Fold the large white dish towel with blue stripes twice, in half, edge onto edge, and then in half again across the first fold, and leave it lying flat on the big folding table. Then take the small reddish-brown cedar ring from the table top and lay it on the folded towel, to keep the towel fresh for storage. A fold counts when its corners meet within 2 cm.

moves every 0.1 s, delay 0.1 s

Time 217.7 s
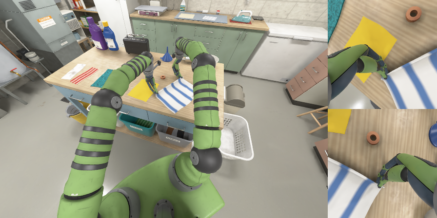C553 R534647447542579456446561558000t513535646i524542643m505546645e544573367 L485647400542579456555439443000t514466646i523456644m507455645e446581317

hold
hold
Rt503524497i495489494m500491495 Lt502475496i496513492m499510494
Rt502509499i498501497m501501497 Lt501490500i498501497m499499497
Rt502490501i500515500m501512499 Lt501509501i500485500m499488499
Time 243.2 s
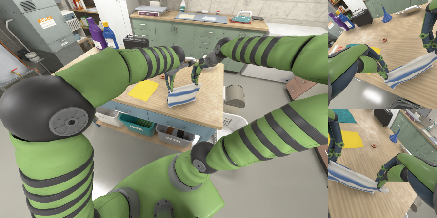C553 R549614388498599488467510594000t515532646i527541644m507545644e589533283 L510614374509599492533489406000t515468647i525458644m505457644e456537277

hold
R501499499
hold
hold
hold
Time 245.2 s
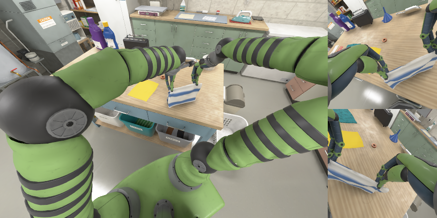C553 R549614387498599488467511594000t515532646i527541644m507545644e589533283 L510614374509599492533489406000t515468647i525458644m505457644e457537277

hold
hold
hold
hold
hold
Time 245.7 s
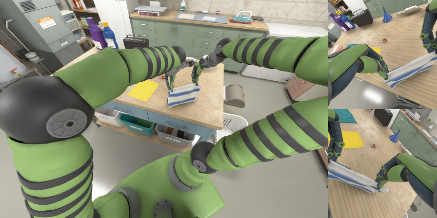C553 R549614387498599488467511594000t515532646i527541644m507545644e589533283 L510614374509599492533489406000t515468647i525458644m505457644e457537277

hold
hold
hold
hold
hold
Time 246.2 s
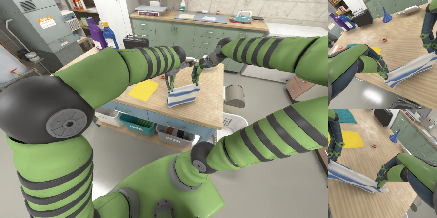C553 R549614387498599488467511594000t515532646i527541644m507545644e589533283 L510614374509599492533489406000t515468647i525458644m505457644e457537277

hold
hold
hold
hold
R501501500 L499503499
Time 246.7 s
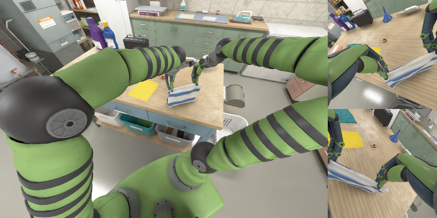C553 R549614387498599488467511594000t515532646i527541644m507545644e589533283 L510614374509599492533489406000t515468647i525458644m505457644e457537277

R501505500 L498506500
R499512504498500499500 L497513504498501499500
R497518509495500498500 L495519509495500498500
R494523518491500497500 L492524517492500497500
R492526525489500496500 L490527523489500496500
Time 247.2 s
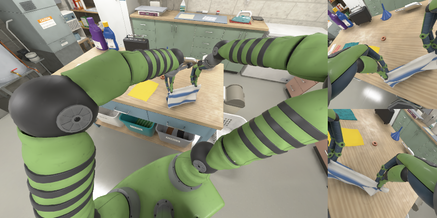C553 R548620390499598482467516593000t515532646i527541644m507545644e584531291 L509620377511599487533484407000t515468647i525458644m505457644e456540282

R490528529487500495500 L488529527487500495500
R490529531486499494500 L488530529485499494500
R490528531486499494500 L488529529485499494500
R490528531486499494500 L488529529486499494500
R491528530486500495500 L488528528488499493500
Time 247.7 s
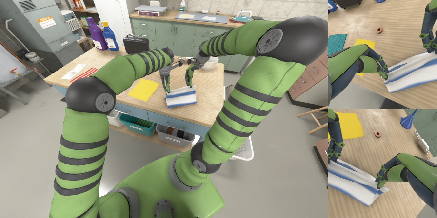C553 R544632403508592462468539587000t515532646i527541644m507545644e559530317 L505632388519592466532462413000t515468647i525458644m505457644e455557301

R491528529486500495500 L488528527490497491500
R491526526488500495500 L487525523495495488500
R492523523490499496500 L487522520499493486500
R493519520492499497500 L488517517503492486500
R494516518494499498500 L490515515505492487500
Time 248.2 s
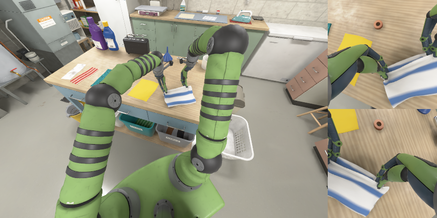C553 R540643413514583446471556578000t515532646i527541644m507545644e543541339 L501643398537585462530450419000t515468647i525458644m505457644e449569311

R496512514497500498500 L492511511505494491500
R497507509 L494506508505496494500
R499503504 L496502504
hold
R500500500500500500500
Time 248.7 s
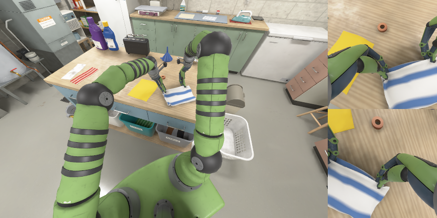C553 R539646417515581443471558576000t515532646i527541644m507545644e540545345 L500646403546583469531452418000t515468647i525458644m505457644e444569311

hold
L498499499500500499500
hold
hold
R500498500 L498497500501499499500
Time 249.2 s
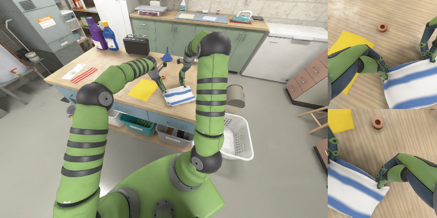C553 R539647418515581443471558576000t515532646i527541644m507545644e540546345 L500646403546583468531452418000t515468647i525458644m505457644e444569311

R500496502 L498496502502498498500
R499496504 L496495503503498497500
R499496505 L495496504504498496500
R498498505 L495498504504498496500
R499500505 L496500504503498497500
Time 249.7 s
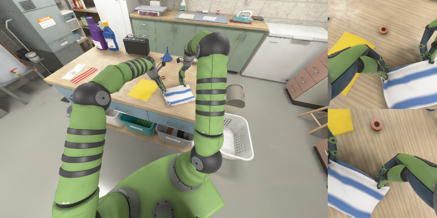C553 R538645420515581443471558576000t515532646i527541644m507545644e539546346 L499645405550582473531454417000t515468647i525458644m505457644e442567310

L497501502502499498500
L498500501
hold
hold
R501500498500502499500 L498499500502500499500
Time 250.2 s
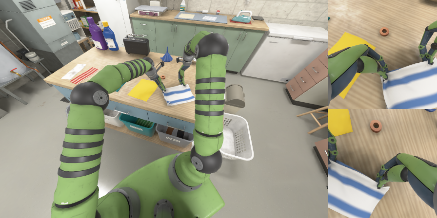C553 R538646421515581443471558576000t515532646i526541644m507545644e539547347 L499646405552582475531454417000t515468647i525458644m505457644e441567310

R502501498 L498500501503501498500
R502501498500502500500 L497500501
L498500500
R501500499500501500500
hold
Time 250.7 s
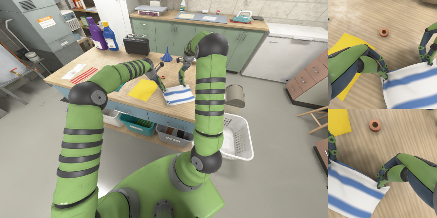C553 R538646420514581443473558576000t515532646i526541644m507545644e539547347 L499646406552582476530456415000t515468647i525458644m505457644e440567310

hold
hold
Rt502523498i493490494m499493496 Lt501478497i495510494m500506496
Rt501507500i496503498m499504498 Lt500494500i497498498m501494499
Rt501490501i498517500m499516500 Lt500510500i499483500m501484500
